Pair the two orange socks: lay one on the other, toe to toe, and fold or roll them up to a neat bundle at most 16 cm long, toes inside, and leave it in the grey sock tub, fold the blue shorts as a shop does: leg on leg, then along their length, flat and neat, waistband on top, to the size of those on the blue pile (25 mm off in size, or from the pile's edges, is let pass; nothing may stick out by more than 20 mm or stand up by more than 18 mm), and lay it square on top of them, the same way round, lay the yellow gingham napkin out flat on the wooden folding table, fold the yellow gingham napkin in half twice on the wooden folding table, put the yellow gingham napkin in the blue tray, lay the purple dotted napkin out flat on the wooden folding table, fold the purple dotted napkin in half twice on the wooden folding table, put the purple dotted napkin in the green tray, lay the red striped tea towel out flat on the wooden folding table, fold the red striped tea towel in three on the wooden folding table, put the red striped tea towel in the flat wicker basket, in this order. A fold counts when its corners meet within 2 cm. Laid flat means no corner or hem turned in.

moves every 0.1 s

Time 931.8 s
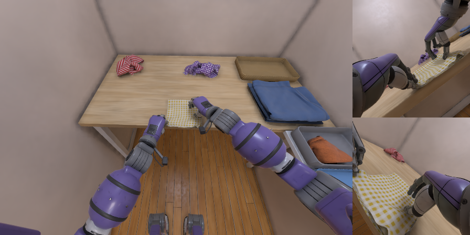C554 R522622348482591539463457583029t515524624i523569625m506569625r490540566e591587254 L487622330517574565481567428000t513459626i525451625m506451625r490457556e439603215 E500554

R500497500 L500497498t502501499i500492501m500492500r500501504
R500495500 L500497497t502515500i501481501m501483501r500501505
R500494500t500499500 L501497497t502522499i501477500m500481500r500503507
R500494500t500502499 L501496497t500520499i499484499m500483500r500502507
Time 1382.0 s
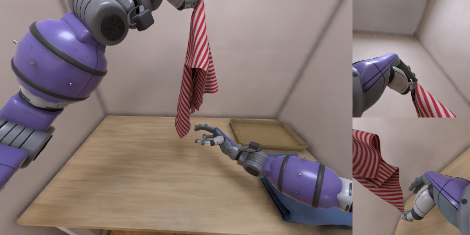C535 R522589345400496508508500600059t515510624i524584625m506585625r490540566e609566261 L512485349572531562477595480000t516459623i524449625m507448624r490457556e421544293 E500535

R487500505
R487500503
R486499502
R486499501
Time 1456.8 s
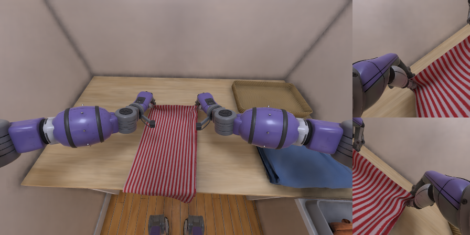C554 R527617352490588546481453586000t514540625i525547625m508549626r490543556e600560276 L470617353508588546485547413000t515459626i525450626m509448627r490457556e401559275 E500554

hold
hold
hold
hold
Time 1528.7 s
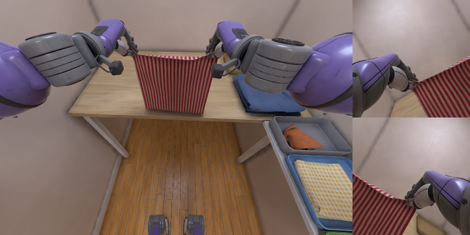C554 R527548347483576563495435576000t516540625i525551626m504548626r490543556e610532276 L466548349517576563491564424000t515459625i526450626m509448627r490457555e387537267 E500554

hold
hold
hold
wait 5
R500501501499501501500 L500502503499501500500
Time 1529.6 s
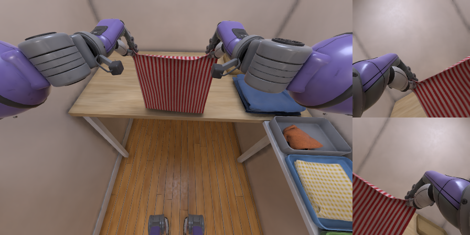C554 R528548347483576563495435576000t516540625i525551626m504548626r490543556e610532276 L466548350517576562491564424000t515459625i526450626m509448627r490457555e387537267 E500554

R500502503498502501500 L501503506
R500504506498502500500e496497505 L501504510498502500500
R500505507498503500500 L501505513497503500500
R500506507497503500500 L500505514497503500500
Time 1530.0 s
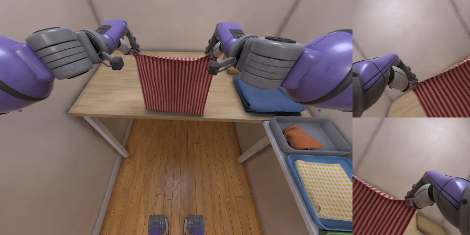C554 R528550349485578561499438578000t516541625i525551626m504548626r490543556e608531278 L466550354519578559488562422000t515459625i526450626m509448627r490457555e388537269 E500554

R500506508497503500500 L500505514497503501500
R500506508497503500500 L501506513497503501500
R501507508497502500500 L502507512497502500500e504497506
R502508510497501500500 L501509512
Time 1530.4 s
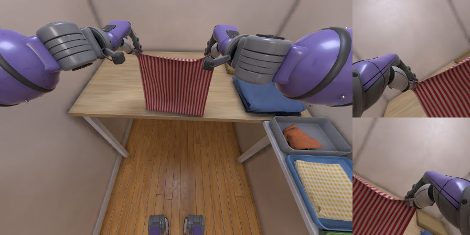C554 R528553353487580558501441581000t516541625i525551626m504548626r490543556e606532280 L467553359521581555485558420000t515459625i526450626m509448627r490457555e390537271 E500554

R501510511497500501500 L501509512498500500500
R501510511498500501500 L501510511497500500500
R502510511498500500500 L501509511
R501510511498500500500 L501510511498500501500
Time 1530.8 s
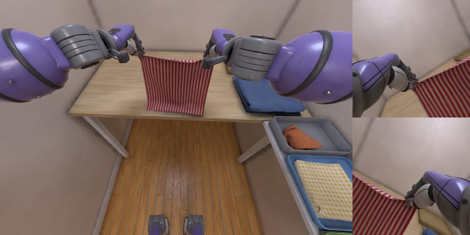C554 R528558358487582555502444583000t516541625i525551626m504548626r490543556e605533281 L467558364521583552485556418000t515459625i526450626m509448627r490457555e392538274 E500554

R501510511498500500500 L501510511498500501500
R501510511498500500500 L501509511498500500500
R502510511498500500500 L502510511498500500500
R502510511497500501500 L502510511497500500500
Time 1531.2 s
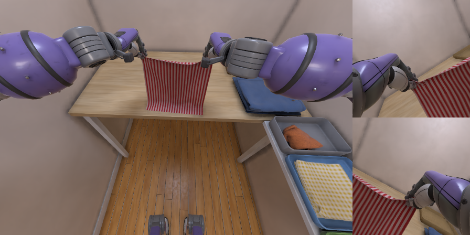C554 R529562362487584553502447585000t516541625i525551626m504548626r490543556e604535282 L468562369520585549485552416000t515459625i526450626m509448627r490457555e395539277 E500554

R502509511e497499503 L501510510
R501506508499500500500 L501507508499500500500
R500505505499500500500 L500506506499500500500
R500503503 L500503503499500500500
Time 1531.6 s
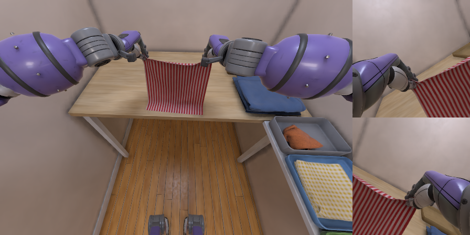C554 R529565365486585550502449586000t516541625i525551626m504548626r490543556e602535283 L468565372520586547485551415000t515459625i526450626m509448627r490457555e397540279 E500554

hold
hold
hold
hold
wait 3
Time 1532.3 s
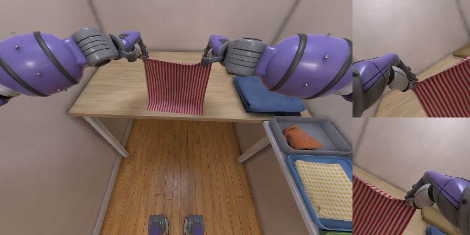C554 R529565366486585551502449586000t516541625i525551626m504548626r490543556e602535283 L468565372520586547485550415000t515459625i526450626m509448627r490457555e397540279 E500554

R500502502 L500502502
R500505505499500500500 L501505505
R501508508 L501508508499500500500
R501510509499500500500 L501510510
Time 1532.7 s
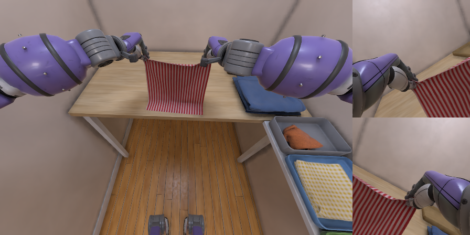C554 R530568368486586550502450587000t516541625i525551626m504548626r490543556e602536284 L468567375520586547485550415000t515459625i526450626m509448627r490457555e398540280 E500554

R502511510 L501511511499500501500
R502510511499500500500 L501511511499500501500
R501510511 L501510511499500500500e507500506
R501511511 L502511511e507500506
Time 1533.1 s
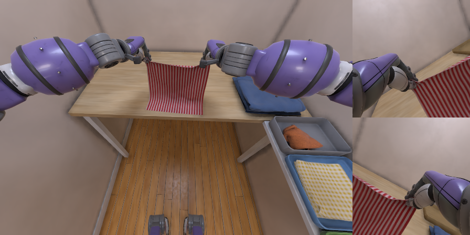C554 R530572373486586548502451587000t516541625i525551626m504548626r490543556e600538285 L469572379520587545484548414000t515459625i526450626m509448627r490457555e401542283 E500554

R502511511499500500500 L501510511499500500500
R501511511 L501511511
R501511511 L501510511
R501511510 L501512510
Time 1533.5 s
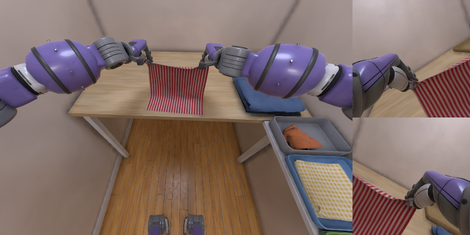C554 R531577377486587548502452588000t516541625i525551626m504548626r490543556e597540287 L469577384520588544484547413000t515459625i526450626m509448627r490457555e405543285 E500554

R502511510 L502511510
R501511510 L501511511
R501511511 L501512511
R501511510e494502504 L501512510
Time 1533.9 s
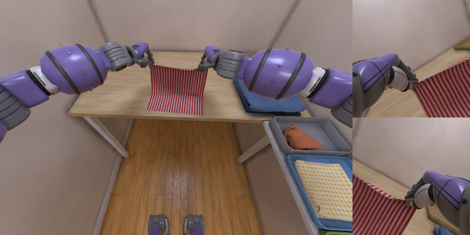C554 R531582382486587548502452588000t516541625i525551626m504548626r490543556e595542288 L470582389520588544484547413000t515459625i526450626m509448627r490457555e408545288 E500554

R501511510 L502511510
R502511509 L501510510
R502509508 L501508508
R501506506 L501506505
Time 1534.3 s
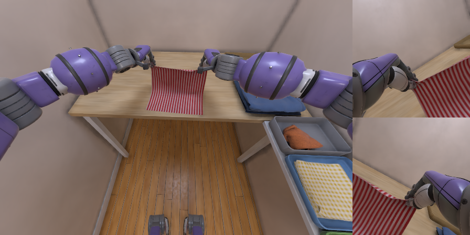C554 R532586386486587548502452588000t516541625i525551626m504548626r490543556e592544290 L470586392520588544484547413000t515459625i526450626m509448627r490457555e412547290 E500554

R500503503 L500503502
L500501501
hold
hold
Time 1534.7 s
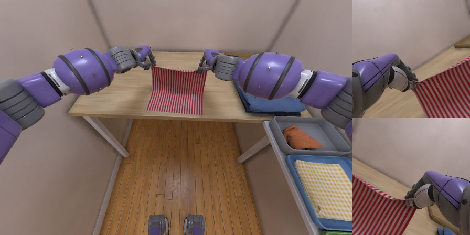C554 R532587386486587548502452588000t516541625i525551626m504548626r490543556e592544290 L470587393520587544484547413000t515459625i526450626m509448627r490457555e413547290 E500554

hold
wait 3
R500503498 L499502498501500500500
R500505496502500500500 L499505496502500500500
R499507493504500500500 L499508493503500500500
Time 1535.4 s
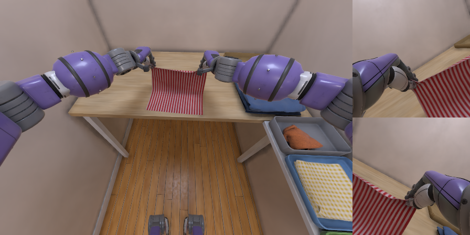C554 R532588385486586549502451587000t516541625i525551626m504548626r490543556e592545289 L470588392519587546484549414000t515459625i526450626m509448627r490457555e412549289 E500554

R499508492504500500500 L499508491504500499500
R499510490504500500500 L499509490504500499500
R498509490504500500500 L499508490504500499500
R499509490503500499500 L499509490504500500500
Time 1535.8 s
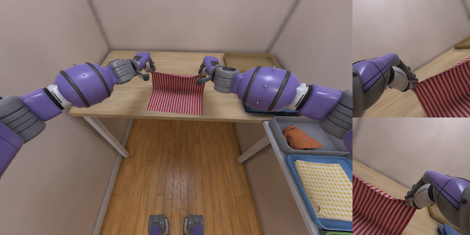C554 R531591381486583554502446584000t516541625i525551626m504548626r490543556e594550286 L470591388520584550485554417000t515459625i526450626m509448627r490457555e410555285 E500554

R499509490503500499500 L499509490503500500500
R499509490503500500500 L499509490503500499500
R498509490504500500500e502507495 L498509489503500499500
R498509490504500499500 L498509490504500500500
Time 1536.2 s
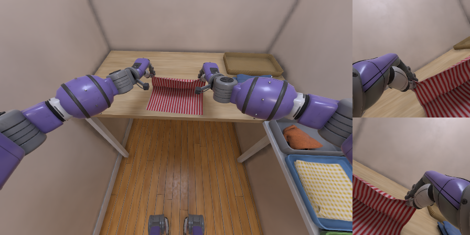C554 R531595377487581558502442581000t516541625i525551626m504548626r490543556e595554284 L469595384521581554485558420000t515459625i526450626m509448627r490457555e408561280 E500554

R498509489503500499500 L499509490504500500500
R499509489503500500500 L499510490503500499500e497511490
R499508490503500500500 L499509490503500499500
R499510490503500500500 L499509490504500500500
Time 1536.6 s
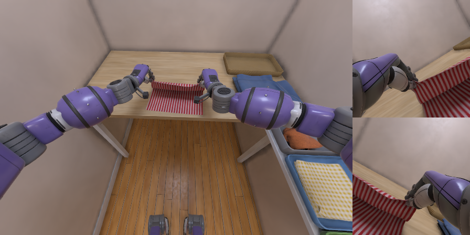C554 R530599373487578562501438579000t516541625i525551626m504548626r490543556e596557281 L469599380521578558486562423000t515459625i526450626m509448627r490457555e407567275 E500554

R500509490504500500500 L499509489504500500500
R499509490504500499500 L499509490503500499500
R499509489503500499500 L499510490503500499500
R498510489503500500500 L499510490504500500500
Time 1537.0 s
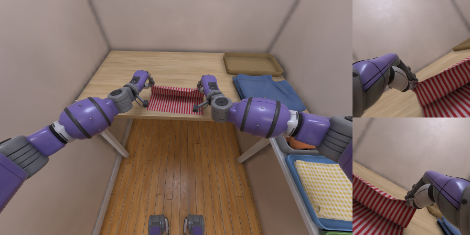C554 R530602368488575566500434575000t516541625i525551626m504548626r490543556e596562279 L468602375522575562486566426000t515459625i526450626m509448627r490457555e407573269 E500554

R499509490504500500500 L499509490504500500500
R499510490504500500500 L499509489503500500500
R499509491503500500500 L499509490503500499500
R499510490503500499500e499505497 L499509490504500499500
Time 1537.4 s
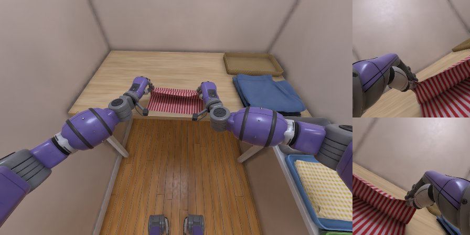C554 R529606364488571569500430572000t516541625i525551626m504548626r490543556e596566276 L468606371522572566486569429000t515459625i526450626m509448627r490457555e408579263 E500554

R499510490503500499500 L499509490504500500500
R499509491503500500500 L499509491503500500500
R499509491503500500500 L499510491503500499500
R499510490503500500500 L499510490503500499500
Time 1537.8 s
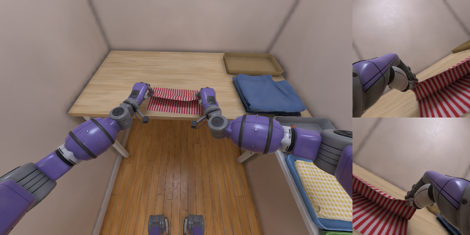C554 R529610360488568573500427568000t516541625i525551626m504548626r490543556e596568274 L467610367523568570487573433000t515459625i526450626m509448627r490457555e410585257 E500554

R498511490503500499500 L499510490503500500500e506511485
R498509491503500500500 L499508491503500500500
R499509491503500500500 L499510491503500500500
R499507492 L499508493
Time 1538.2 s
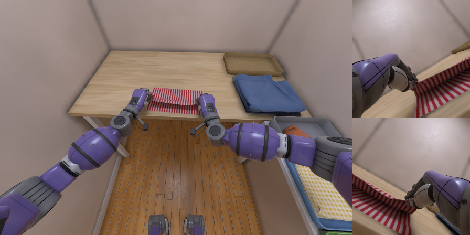C554 R528614356489565576500424565000t516541625i525551626m504547626r490543556e595572272 L467614363523565573487576436000t515459625i525450626m509448627r490457555e414590250 E500554

R499506494501500500500 L499506494501500500500
L499503497
hold
hold
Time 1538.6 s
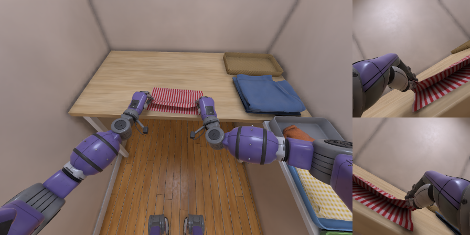C554 R528616355489564576500423564000t516541625i525551626m504547626r490543556e595573271 L467616361523564573487576437000t515459625i525450626m509448627r490457555e415592247 E500554

hold
hold
R500497502 L501497503
R501494505499500500500 L501493506499500500500
R501490509497500500500 L501490509497500500500
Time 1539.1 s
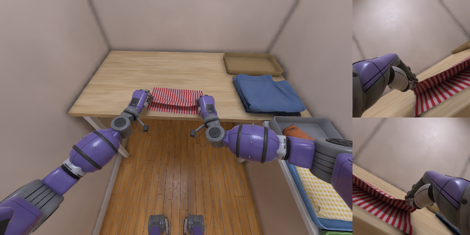C554 R528614356489565575500424565000t516541625i525551626m504547626r490543556e595572271 L467614363523565572487576436000t515459625i525450626m509448627r490457555e414591249 E500554

R501487512496500500500 L501488511496500500500
R501485513496500500500 L501486513496500500500
R502486512496500501500e502488508 L502486513496500501500
R502486512497500501500e502488509 L502486512496500501500
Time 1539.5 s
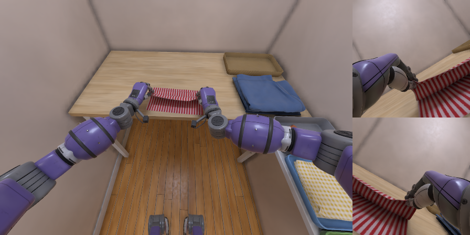C554 R529608362488569572500428569000t516541625i525551626m504547626r490543556e596568274 L468608368522569569486572432000t515459625i526450626m509448627r490457555e410583258 E500554

R502486512497500500500 L501487512496500501500
R502487512496500500500 L501487512496500500500
R502485513496500501500 L500485514496500500500
R502486513496500501500 L501486513496500501500
